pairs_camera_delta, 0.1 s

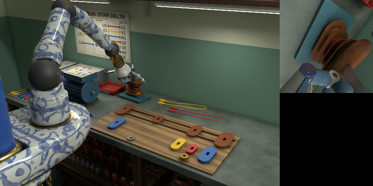R -56 -45 1636, 32 67 66, 56 -70 44, 115, tips 0 27 98, 73 42 145, -73 42 145. Base. Camera 693, -3 -92 -39

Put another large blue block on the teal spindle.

position x=-4 y=-11 z=-10 rotation rx=+0.0 ry=+0.2 rz=+0.1 thumb thumb_x=+0 thumb_y=+1 thumb_z=+2 index index_x=+0 index_y=+0 index_z=+0 middle middle_x=-1 middle_y=-1 middle_z=+0 | base forward=+0 left=+0 turn_left=+0.0
